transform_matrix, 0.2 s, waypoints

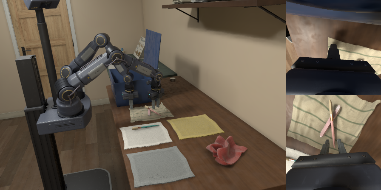R 605 -86 62, -5 11 -99, 89 45 1, 27. L 460 76 17, 0 0 -100, 100 1 0, 0. Base. Camera 247 -1635 711, 17 93 -33, 98 -20 -8
right matrix: -0.447 0.893 -0.050 0.605 0.886 0.450 0.111 -0.086 0.121 0.005 -0.993 0.062; gripper: 0.027
left matrix: -0.012 1.000 0.000 0.460 1.000 0.012 0.002 0.076 0.002 0.000 -1.000 0.017; gripper: 0.000
base: 0.000 0.000 0.000

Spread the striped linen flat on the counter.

left matrix: -0.012 1.000 0.000 0.460 1.000 0.012 0.002 0.076 0.002 0.000 -1.000 0.014; gripper: 0.003
